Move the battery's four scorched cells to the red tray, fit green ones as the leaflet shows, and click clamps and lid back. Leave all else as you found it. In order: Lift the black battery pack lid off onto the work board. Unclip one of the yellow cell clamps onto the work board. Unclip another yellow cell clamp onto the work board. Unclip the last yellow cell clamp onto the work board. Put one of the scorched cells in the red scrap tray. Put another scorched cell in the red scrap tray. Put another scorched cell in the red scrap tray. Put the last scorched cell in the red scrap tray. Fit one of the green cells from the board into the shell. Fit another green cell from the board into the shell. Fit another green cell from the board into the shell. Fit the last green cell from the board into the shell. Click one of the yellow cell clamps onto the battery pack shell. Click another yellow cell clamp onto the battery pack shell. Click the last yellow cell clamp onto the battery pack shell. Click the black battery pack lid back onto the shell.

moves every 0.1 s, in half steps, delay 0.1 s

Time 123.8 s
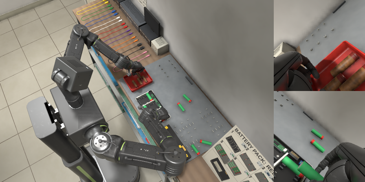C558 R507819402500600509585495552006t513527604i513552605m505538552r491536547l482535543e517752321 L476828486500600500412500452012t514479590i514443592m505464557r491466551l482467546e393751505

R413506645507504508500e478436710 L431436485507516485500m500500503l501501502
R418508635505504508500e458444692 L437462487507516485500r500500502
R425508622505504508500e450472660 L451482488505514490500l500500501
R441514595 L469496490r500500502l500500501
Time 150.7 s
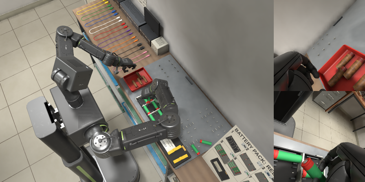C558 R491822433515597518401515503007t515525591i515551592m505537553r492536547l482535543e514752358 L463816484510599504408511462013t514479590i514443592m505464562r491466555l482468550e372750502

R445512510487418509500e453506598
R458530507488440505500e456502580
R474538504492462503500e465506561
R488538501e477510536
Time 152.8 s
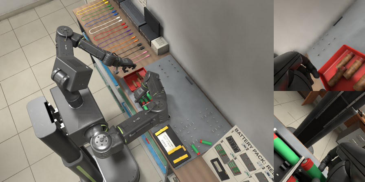C558 R480833436502600509414506449007t515525591i515551592m505537553r492536547l482535543e503760379 L463816484510599504408510462013t514479590i514443592m505464562r491466555l482468550e372751502

R498506500513500507500e507502489
R500508496517500509500
R500510494519500511500e515498481
R502510494517500509500
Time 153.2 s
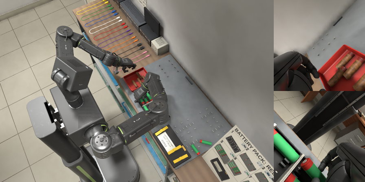C558 R479834437499599515414507450007t515525591i515551592m505537553r492536547l482535543e504761377 L463816484510599504408510462013t514479590i514443592m505464562r491466555l482468550e372751502

R502508494515500507500
R502508494508500505500
R500508494
R500508496
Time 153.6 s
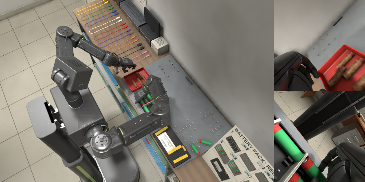C558 R479835437495597522414507450007t515525591i515551592m505537553r492536547l482535543e506761374 L463816484510599504408510462013t514479590i514443592m505464562r491466555l482468550e372751502

hold
hold
hold
hold
Rt500503499i501497499
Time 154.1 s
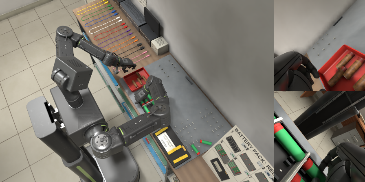C558 R479836437495597522414506450007t515525591i515551592m505537553r492536547l482535543e506762374 L463816484510599504408510462013t514479590i514443592m505464562r491466555l482468550e372751502

Rt501500500i500499500
Rt500499500i500501500
Rt500498500i500502500
Rt500497500i500503500
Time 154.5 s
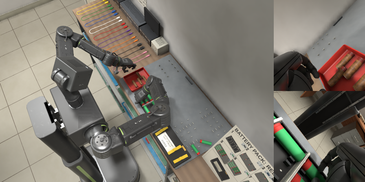C558 R479836437495597522414506450007t516524591i515551592m505537553r492536547l482535543e506762374 L463816484510599504408510462013t514479590i514443592m505464562r491466555l482468550e372751502

Rt500496501i500503500
Rt499496500i499502500
hold
R500502498
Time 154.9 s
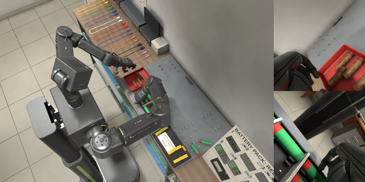C558 R479836437495597522414507450012t515521590i515554592m505537553r492536547l482535543e506762374 L463816484510599504408511462013t514479590i514443592m505464562r491466555l482468550e372751502

Rt500498501
R500494498
R500480496
R500464496t501498501
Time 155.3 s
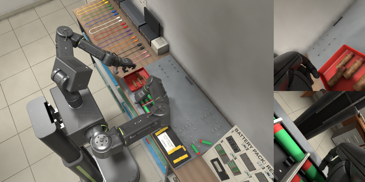C558 R479836437495597522414507450013t515520591i514555592m505537553r492536547l482535543e506762374 L463816484510599504408510462013t514479590i514443592m505464562r491466555l482468550e372751502

R500450496t500501500i500502500m500499503r500499502l500500501
R500446496t500503500m500500505r500497503l500499502
R500448498m500500505r500498505l500498505e506468496
R498462498m500500505r500499503
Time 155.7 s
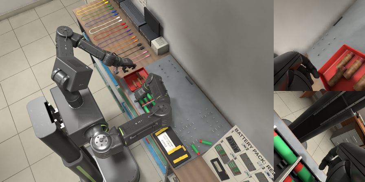C558 R480829436495597522413507450013t515521591i514556592m505537556r492534549l482534544e507759373 L463816484510599504408510462013t514479590i514443592m505464562r491466555l482468550e372751502

R500476498m500500505r500500502l500500503
Rr500500502l501500501
Rl501500501
Rr500500502l501499502
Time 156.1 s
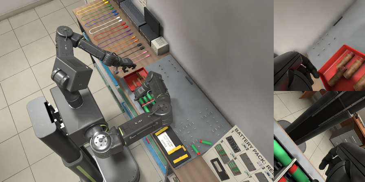C558 R480825436495597522414506450012t515522591i514557592m505537562r492534553l482533548e508755372 L463816484510599504408510462013t514479590i514443592m505464562r491466555l482468550e372751502

Rr500500502l500500501
Rl500500501
Ri500501501
Rt500495506i499507508
R498498498t500483513i498520513
Rt500473513i498526511r500500501
Rt500472506i500522504l500500501
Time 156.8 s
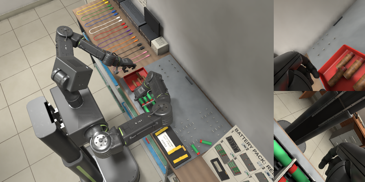C558 R480825436495597522414506450021t515517597i513565600m505537562r492534555l482533549e508755372 L463816484510599504408510462013t514479590i514443592m505464562r491466555l482468550e372751502

Rt498482500i501514499
hold
Rt498497499i500503499
hold
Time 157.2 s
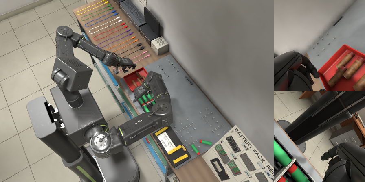C558 R479825437495597522414506450060t513490603i513589604m505537562r492534556l482533550e508755372 L463816484510599504408510462013t514479590i514443592m505464562r491466555l482468550e372751502

R507494491502506500500t499509501i499495501
R521486482502516500500t500515501i500490501
R545482462502534502500t500515501i500485501
R572484438500556502500t500512500i500486501e544484398
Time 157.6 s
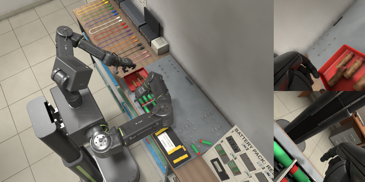C558 R481824435496597523411507454047t513500605i513582605m505537562r492534556l482533550e509755371 L463817484510599504408510462013t514479590i514443592m505464562r491466555l482468550e372751502

R598490418502576504500t500512500i500487500e550482364 Le502498500
R619496401502592504500t500514500i500487500e544482340
R630498394504602504500t500512500i500488500e533482327
R634502390504606504500t500501500i500498500e515486326
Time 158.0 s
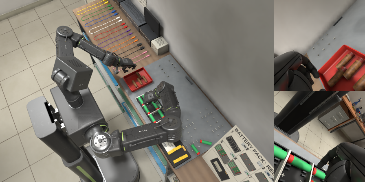C558 R497823423504597524400506492023t513515605i513565605m505537562r492534556l482533550e516752352 L464816484510599504408510462013t514479590i514443592m505464562r491466555l482468550e372751502

R634500390504606504500t500505499i500494499m500500499r500500498l500500499e501492333
R636500389504606504500t500501500i500497500m500500501r499500500l501500500e490490346
R636502389504606502500t500501500i500497500e479490359
R638502389504606500500t501505499i501494499m500500499r500500499l500500499e473488378
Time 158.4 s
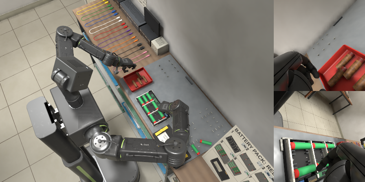C558 R518823406515597521412503548016t513519604i513559605m506537562r491534555l482533550e517750326 L463816484510599504408510462013t514479590i514443592m505464562r491466555l482468550e372751502

R638500389504608500500t500501500i500499500m499500500r501500500l500501500e470486394
R638500391504608498500t500505499i500496499m500500499l500500499e469484410
R638498391504608498500t499499501i499502501m500500501r500500501l500500501e470488424
R638498393504606496500t500503500i500498500l500499500e471496434
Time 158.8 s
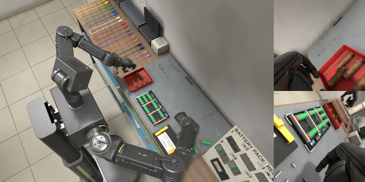C558 R540824389524596511453502588012t513522604i513556605m505537562r492534555l482533550e513748307 L464816483510599504408510462013t514479590i514443592m505464562r491466555l482468550e372751502

R636498395504604496500t500498501i500502501l500500501e476500450
R629500400504598496500t500499500i500501500e483510463
R610506413504586496500e490512479
R583518435502564496500
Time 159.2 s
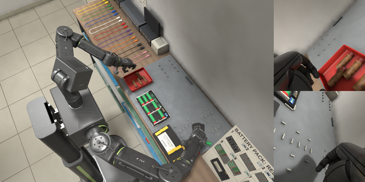C558 R561824372528596498506500600013t513521605i513558605m505537562r492534555l482533550e509748298 L464816483510599504408510462013t514479590i514443592m505464562r491466555l482468550e372751502

R555526458500542496500
R530530478
R513528491
R504522498
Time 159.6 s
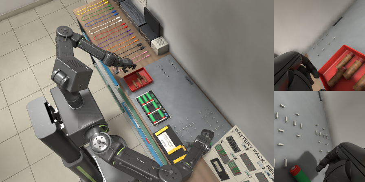C558 R570828365527596492530500596014t513521604i513558605m505537562r492534556l482533550e508750297 L464816483510599504408510462013t514479590i514443592m505464562r491466555l482468550e372751502

R500514500500502498500
R498508500
hold
hold
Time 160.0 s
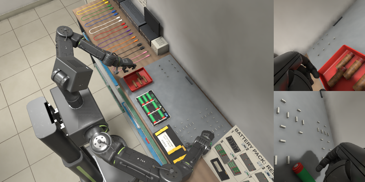C558 R570830365528596491531499595014t513521604i513558605m505537562r492534556l482533550e509751298 L464816483510599504408510462013t514479590i514443592m505464562r491466555l482468550e372751502

hold
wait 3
R496498500
hold
hold
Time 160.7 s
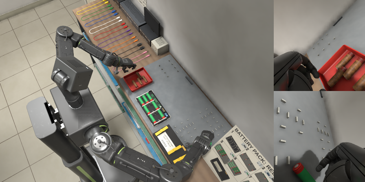C558 R570830365528596491531499595014t513521604i513558605m505537562r492534556l482533550e509751299 L464816483510599504408510462013t514479590i514443592m505464562r491466555l482468550e372751502

R498498500
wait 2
R500512500
R500524500500498500500
R502532500
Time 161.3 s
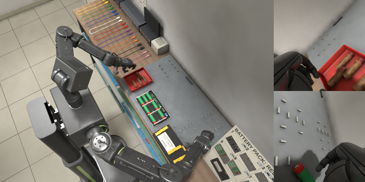C558 R570831365528596491531499595014t513521604i513558605m505537562r492534556l482533550e509751299 L464816483510599504408510462013t514479590i514443592m505464562r491466555l482468550e372751502

R502534500
R502524500
hold
R498504500
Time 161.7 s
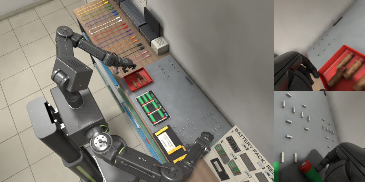C558 R570836365528596492530500595014t513521604i513558605m505537562r492534556l482533550e510754301 L464816483510599504408510462013t514479590i514443592m505464562r491466555l482468550e372751502

hold
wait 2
Rt500505500i500496500
hold
Rt500505500i500496500
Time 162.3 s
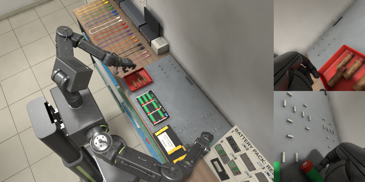C558 R570836365528596492530500595012t512522605i513556605m505537562r492534556l482533550e510754301 L464816483510599504408510462013t514479590i514443592m505464562r491466555l482468550e372751502

Rt500505500i500495500
Rt500505500
Rt500501500i500499500
R498500498t501505498i501495498m500500499r500500499l500500499
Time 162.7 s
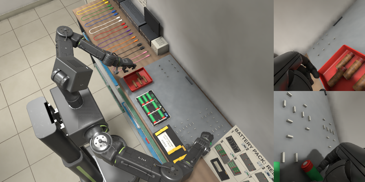C558 R570836365528596492530500595007t512525605i513553606m505537562r492534556l482533550e510754301 L464816483510599504408510462013t514479590i514443592m505464562r491466555l482468550e372751502

Rt501510497i501491497m500500497r500500498l501500498
R498498498t502513496i502488496r500500497
R498494500i502490497m500500497l501500498
R498482500i502489497m500500497r500500498l501500498
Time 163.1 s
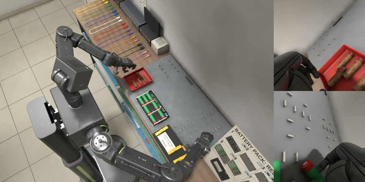C558 R570836365528596492530500595006t512526604i513552605m505537560r492534553l483533549e510754301 L464816483510599504408510462013t514479590i514443592m505464562r491466555l482468550e372751502

R498466500t501508498i501493498r500500498
R498454500t500505499i500495499m500500497r500500498l500500498
R496450500r500500498l500500498
R498456500r500501498
